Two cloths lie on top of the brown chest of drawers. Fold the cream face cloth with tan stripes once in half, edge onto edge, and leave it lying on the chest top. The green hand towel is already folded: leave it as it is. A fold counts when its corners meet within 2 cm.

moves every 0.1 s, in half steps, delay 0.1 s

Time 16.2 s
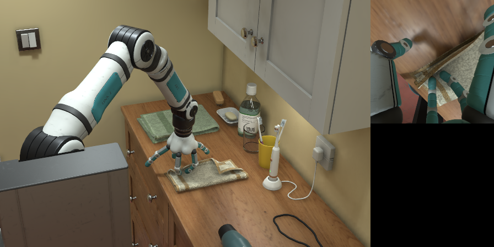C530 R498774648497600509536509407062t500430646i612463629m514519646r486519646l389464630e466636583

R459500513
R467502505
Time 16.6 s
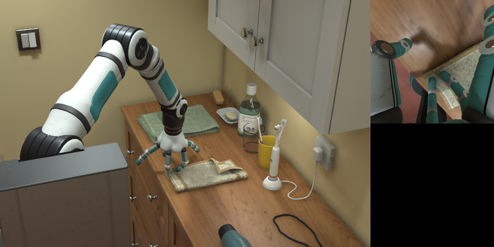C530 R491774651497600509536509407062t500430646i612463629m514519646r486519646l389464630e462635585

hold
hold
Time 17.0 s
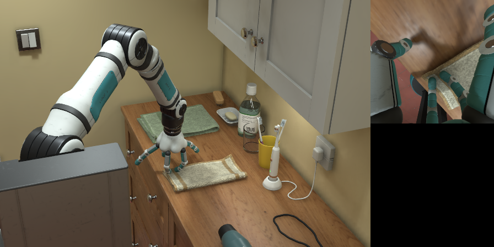C530 R490775651497600509536509407062t500430646i612463629m514519646r486519646l389464630e462636585

hold
hold
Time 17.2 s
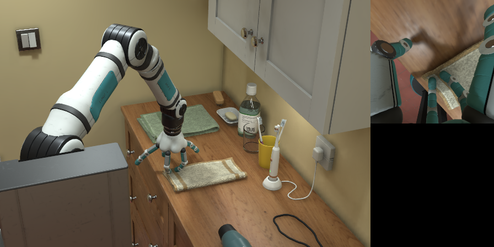C530 R490775651497600509536509407062t500430646i612463629m514519646r486519646l389464630e462636585

R500472496
R503446492
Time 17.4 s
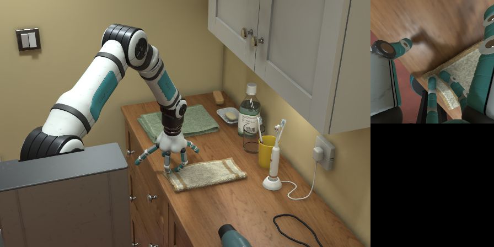C530 R490774651496600509536509407062t500430646i612463629m514519646r486519646l389464630e462636585

R510434481
R519436465498500500500
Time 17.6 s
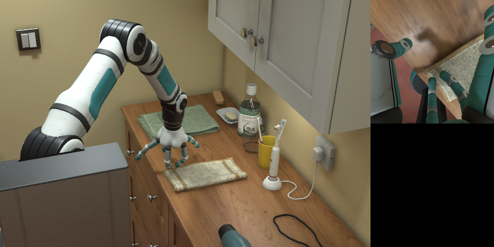C530 R491767650497600509536510407062t500430646i612463629m514519646r486519646l389464630e461632583

R530436448496500500500
R539438437494500498500
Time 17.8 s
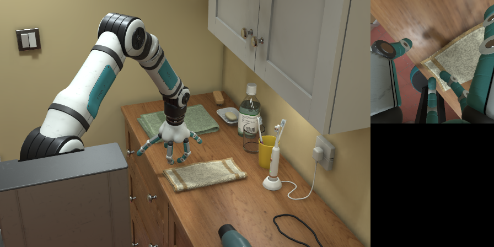C530 R494761646497600508536509407062t500430646i612463629m514519646r486519646l389464630e461626580

R544440429494500498500
R546440429494500498500
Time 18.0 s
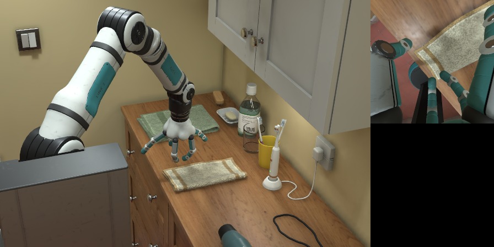C530 R498754639498600506536507407062t500430646i612463629m514519646r486519646l389464630e462621575

R546438427494500498500
R544438427494500498500
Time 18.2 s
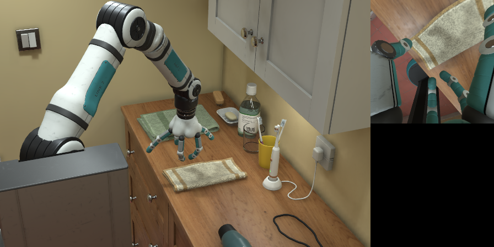C530 R503748631498600505536505407062t500430646i612463629m514519646r486519646l389464630e462616569

R544440427492500497500
R541444433
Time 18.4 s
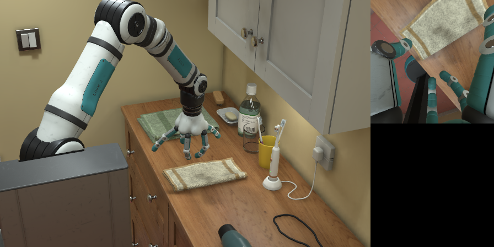C530 R508741623499600503536503407062t500430646i612463629m514519646r486519646l389464630e462611564

R525464458496500500500
R507486483
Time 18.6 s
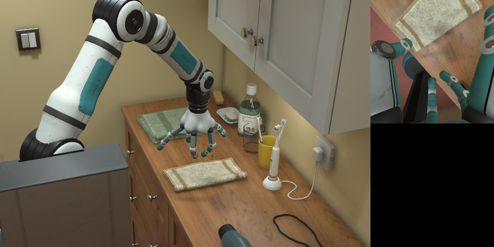C530 R513736617500600501536501407062t500430646i612463629m514519646r486519646l389464630e462607558

hold
hold
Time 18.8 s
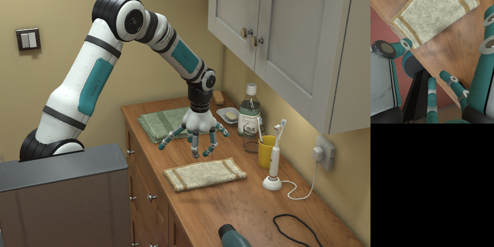C530 R513735616500600500536501407062t500430646i612463629m514519646r486519646l389464630e462606557

hold
hold
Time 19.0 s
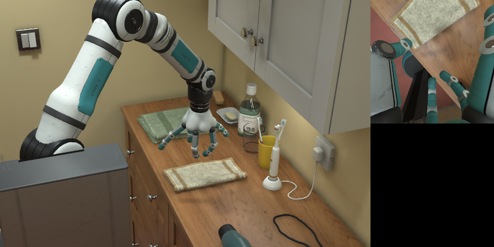C530 R513735616500600500536500407062t500430646i612463629m514519646r486519646l389464630e462606557

hold
hold
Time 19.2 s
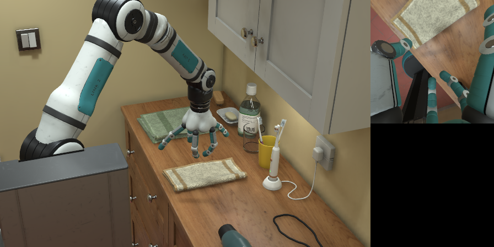C530 R513735616500600500536500407062t500430646i612463629m514519646r486519646l389464630e462606557

hold
hold
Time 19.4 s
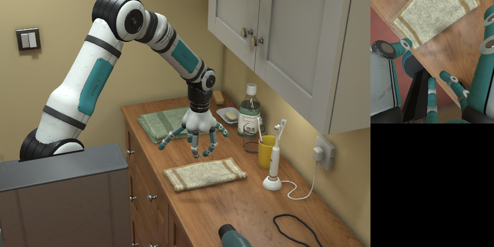C530 R513735616500600500536500407062t500430646i612463629m514519646r486519646l389464630e462607557

hold
hold
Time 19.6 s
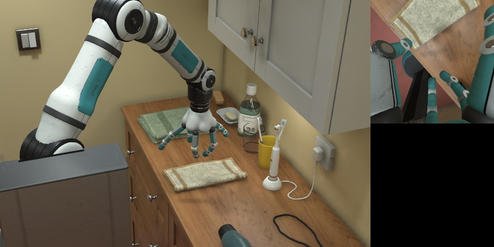C530 R513735616500600500536500407062t500430646i612463629m514519646r486519646l389464630e462607557

done
